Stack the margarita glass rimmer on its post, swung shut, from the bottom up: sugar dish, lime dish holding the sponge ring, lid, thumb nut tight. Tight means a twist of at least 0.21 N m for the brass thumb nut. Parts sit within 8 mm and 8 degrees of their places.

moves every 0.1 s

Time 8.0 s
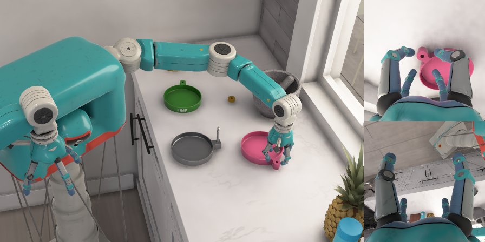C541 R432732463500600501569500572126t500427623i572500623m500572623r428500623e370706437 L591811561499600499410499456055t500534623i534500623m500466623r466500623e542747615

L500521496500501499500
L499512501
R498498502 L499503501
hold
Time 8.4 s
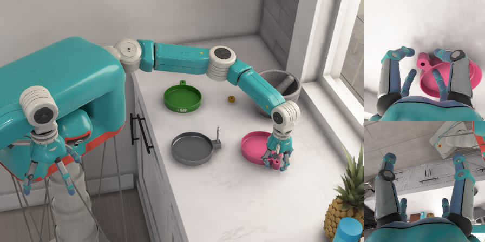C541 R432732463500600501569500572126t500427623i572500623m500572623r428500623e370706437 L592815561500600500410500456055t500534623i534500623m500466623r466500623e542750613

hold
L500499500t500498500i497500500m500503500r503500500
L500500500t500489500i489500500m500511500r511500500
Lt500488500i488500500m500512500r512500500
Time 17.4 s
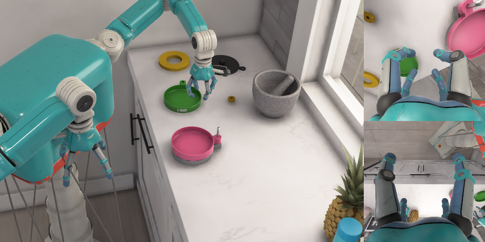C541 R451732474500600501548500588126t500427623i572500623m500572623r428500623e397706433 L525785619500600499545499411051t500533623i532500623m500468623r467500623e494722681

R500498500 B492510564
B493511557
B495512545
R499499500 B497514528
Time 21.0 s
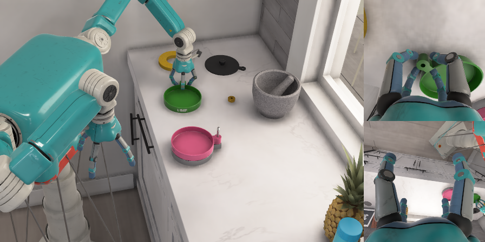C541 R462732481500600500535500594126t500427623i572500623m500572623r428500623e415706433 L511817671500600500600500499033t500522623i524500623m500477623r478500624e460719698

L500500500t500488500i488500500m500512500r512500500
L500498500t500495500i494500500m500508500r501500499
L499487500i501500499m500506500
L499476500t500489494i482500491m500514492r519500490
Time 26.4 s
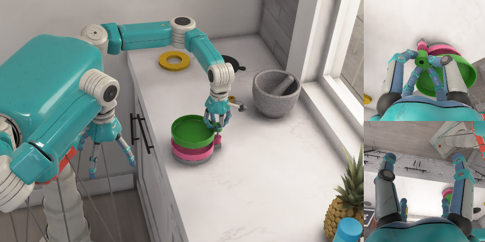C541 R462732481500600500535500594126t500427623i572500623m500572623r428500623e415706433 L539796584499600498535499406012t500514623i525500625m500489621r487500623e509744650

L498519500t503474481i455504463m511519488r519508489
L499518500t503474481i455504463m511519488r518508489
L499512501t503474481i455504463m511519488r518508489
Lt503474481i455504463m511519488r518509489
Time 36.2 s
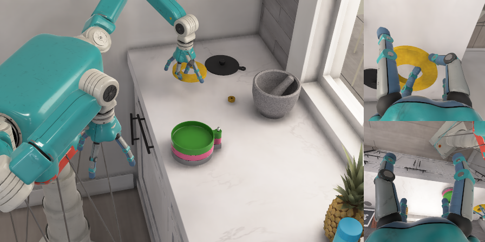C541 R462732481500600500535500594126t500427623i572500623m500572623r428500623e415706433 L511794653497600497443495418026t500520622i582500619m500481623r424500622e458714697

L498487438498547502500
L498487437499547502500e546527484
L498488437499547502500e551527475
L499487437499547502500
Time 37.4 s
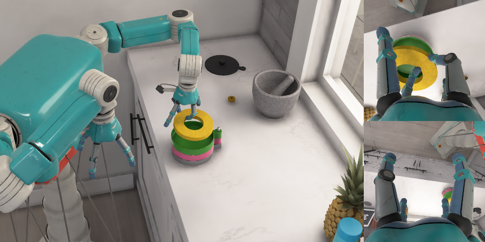C541 R462732481500600500535500594126t500427623i572500623m500572623r428500623e415706433 L511786587493599508429489570026t500520622i583500619m500481623r425500622e507739655

hold
hold
hold
hold
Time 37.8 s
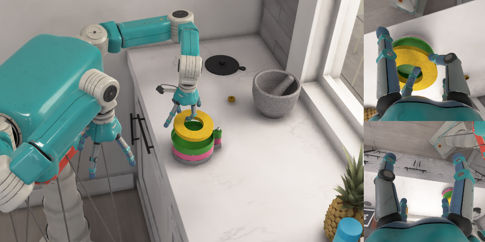C541 R462732481500600500535500594126t500427623i572500623m500572623r428500623e415706433 L511786587493599508430489570026t500520622i583500619m500481623r425500622e507739654

hold
L498498501
hold
hold
hold
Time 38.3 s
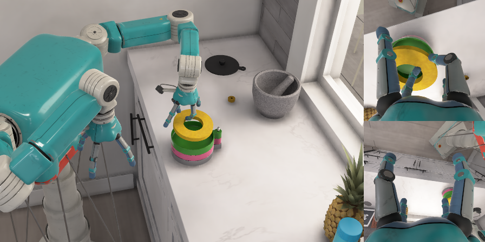C541 R462732481500600500535500594126t500427623i572500623m500572623r428500623e415706433 L511786587493599508429489570026t500520622i583500619m500481623r425500622e507739655

L499509501
L500520501
L500523501
L499520500
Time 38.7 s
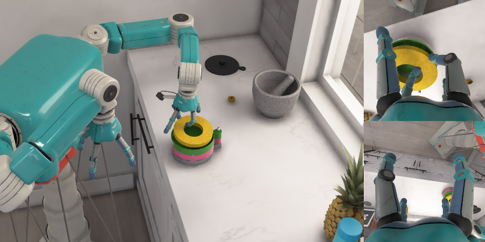C541 R462732481499600500535500594126t500427623i572500623m500572623r428500623e415706433 L511794587493599508429489570026t500520622i583500619m500481623r425500622e507743655

L498516500
L499511500
L499505500
hold
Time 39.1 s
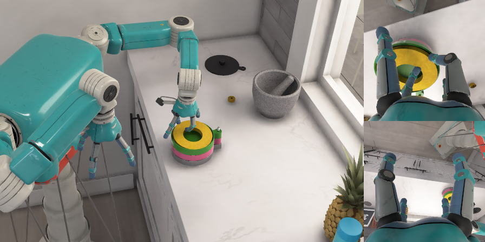C541 R462732481499600500535500594126t500427623i572500623m500572623r428500623e415706433 L511799587493599508429489570026t500520622i583500619m500481623r425500622e507746655

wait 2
L500498500t500487494i501500499m500520490
Lt500499500i501500500m500501500
L501498499t500501500m500499500
Lt500502500i501500499m500498500
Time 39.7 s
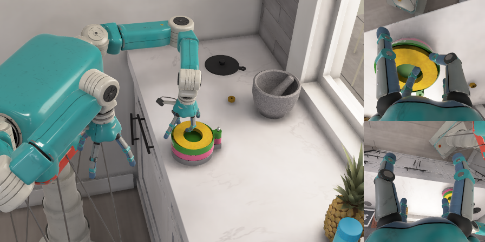C541 R462732481500600500535500594126t500427623i572500623m500572623r428500623e415706433 L511799587493599508429489570030t500522623i582500619m500479624r425500622e507746655

Lt500503499m500497499
L500495500t500507500i504500497m500492500r494500497
L500482502500499499500t500508500i509500494r489500494
L502471507499495499500t500504501i510500493m500494500r485500491
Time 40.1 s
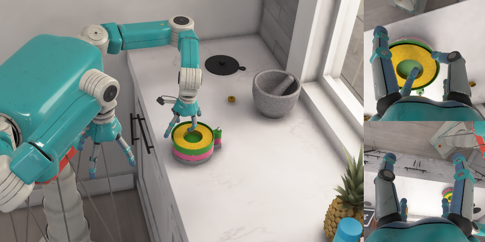C541 R462732481499600500535500594126t500427623i572500623m500572623r428500623e415706433 L512796587494599508429490570042t500528623i586500616m500473623r420500619e507744655

L508476525499486499500i509500493r487500492
L516488546499476499500m500499500r490500493
L520497557498471499500i503500497r494500495
L520502558498470499500i503500497r496500497
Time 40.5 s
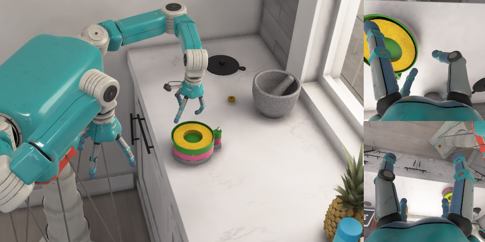C541 R462732481499600500535500594126t500427623i572500623m500572623r428500623e415706433 L517790603493600504411492545046t500529623i593500611m500470623r406500611e499739671

L520504557499470499500
L521503556499471498500t500501500
L521503557499471498500
L520504557499470498500
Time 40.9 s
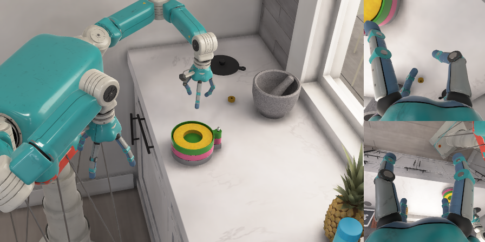C541 R462732481499600501535500594126t500427623i572500623m500572623r428500623e415706433 L526793628494600499400494502046t500530623i593500612m500470623r404500609e485733686

L520504557500470498500
L521504557500471498500
L521504557500471498500
L520504557500471497500
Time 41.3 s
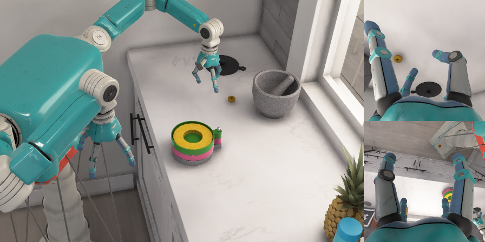C541 R462732481500600501535500594126t500427623i572500623m500572623r428500623e415706433 L535795653498600497409497459047t500530623i593500612m500470623r404500609e475729693

L520503556501471497500
L520503556501470498500
L520504556501470498500
L520504557501471498500e502503499
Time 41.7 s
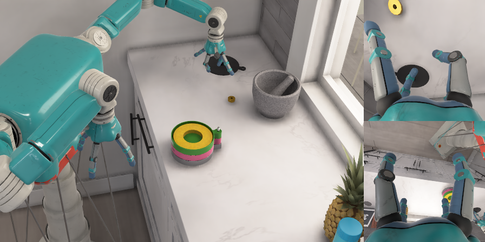C541 R462732481500600501535500594126t500427623i572500623m500572623r428500623e415706433 L543797678502600498436500423047t500530623i593500612m500470623r404500609e472728695

L521504556502471498500e507507496
L521503555502471498500e511513494
L519506551502473498500e514517492
L517507546502476498500e519519489
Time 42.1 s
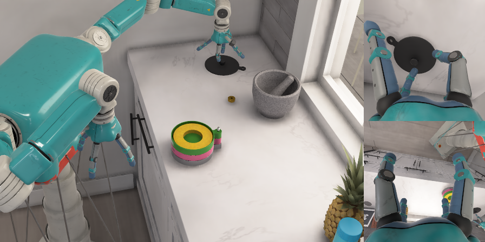C541 R462732481500600500535500594126t500427623i572500623m500572623r428500623e415706433 L551800701505600501474502404047t500530623i593500612m500470623r404500609e477734693

L511508533502482499500e517516489
L506508519501488499500
L502504508501494499500
L500500503
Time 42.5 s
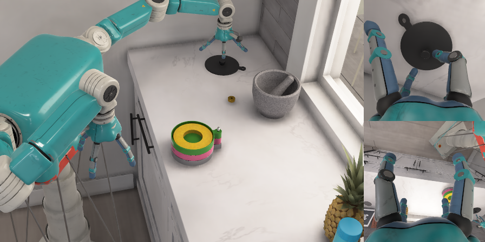C541 R462732481500600500535500594126t500427623i572500623m500572623r428500623e415706433 L554804711505600503493504400047t500530623i593500612m500470623r404500609e483739689

hold
hold
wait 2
Lt500502501i502500498m500498501r501500501
Lt500512503i497500502m500488503r506500505
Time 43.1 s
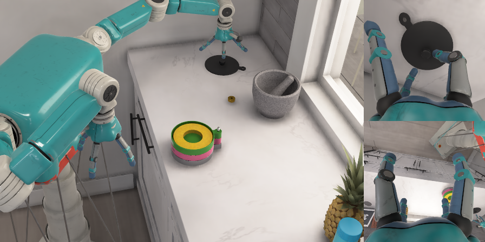C541 R462732481500600500535500594126t500427623i572500623m500572623r428500623e415706433 L554804712506600504493504400049t500531624i592500612m500469624r404500609e483739689

Lt500527503i489500507m500473503r515500510
Lt500534500i483500509m500464499r520500512
Lt500529497i486500507m500468497r518500510
hold
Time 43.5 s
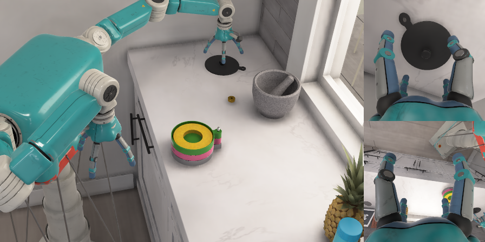C541 R462732481500600500535500594126t500427623i572500623m500572623r428500623e415706433 L554804711506600504493504400122t500567625i574500623m500432625r424500622e483739689

Lt500509498i497500501
Lr502500501
hold
L500501500t500489500i491500500m500508500r508500500
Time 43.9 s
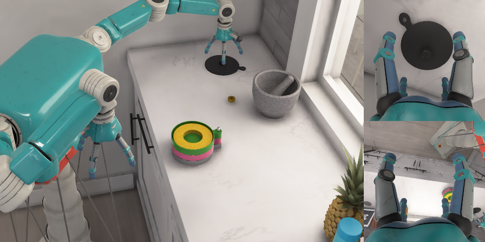C541 R462732481500600500535500594126t500427623i572500623m500572623r428500623e415706433 L554804711506600504493504400126t500573624i573500623m500428624r428500623e483739689

L499505500t500487500i488500500m500512500r512500500
L499508501i489500499m500510499r511500499
L498509501t500493499i490500499m500509499r510500499
L498509501500499500500t500494499i489500499m500510499r511500499
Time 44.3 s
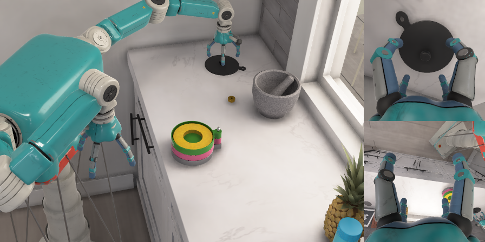C541 R462732481500600500535500594126t500427623i572500623m500572623r428500623e415706433 L554808712506600504493504400104t500558623i558500623m500442623r442500623e483740689

L499508501t500495500i488500500m500511500r512500500
L499508500t500494500i487500500m500512500r513500500
L499509500t500493500i487500500m500512500r513500500
L499509500t500492500i488500500m500512500r512500500
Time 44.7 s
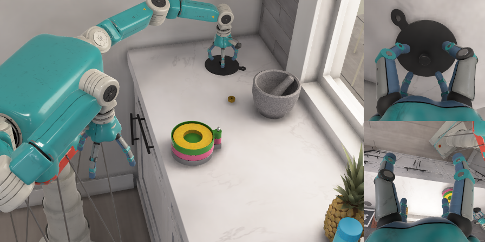C541 R462732481500600500535500594126t500427623i572500623m500572623r428500623e415706433 L554812712505600504494504400082t500551623i543500623m500455623r457500623e483743689

L500508500t500492500i488500500m500512500r512500500
L500506500t500492500i489500500m500512500r511500500
Lt500491500i495500500m500507500r505500500
Lt500488500i495500500m500505500r505500500
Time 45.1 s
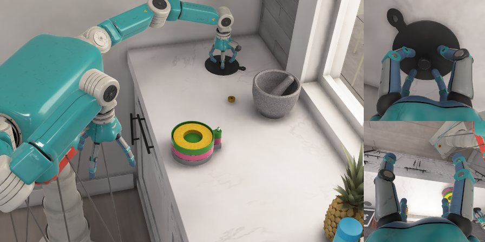C541 R462732481500600500535500594126t500427623i572500623m500572623r428500623e415706433 L554815712505600504494504400060t500540623i533500623m500467623r467500623e484744688

Lt500488500m500504500
Lt500494498i489500497m500511497r511500497
Lt500497500i499500500m500502500r501500500
Lt500491500i493500501m500508500r507500501
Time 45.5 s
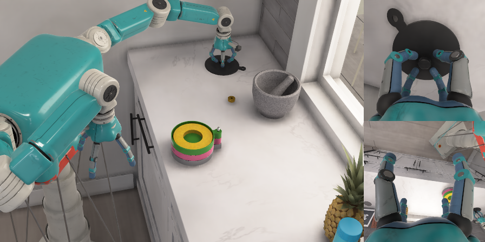C541 R462732481500600500535500594126t500427623i572500623m500572623r428500623e415706433 L554815712505600504494504400045t500531623i527500622m500473622r473500622e484744688

Lt500490501i491500502m500510501r509500502
Lt500488500m500511500r511500500
L499499500t500488500i488500500m500511500r512500500
L499500500499500500500t500495500i494500500m500505500r506500500
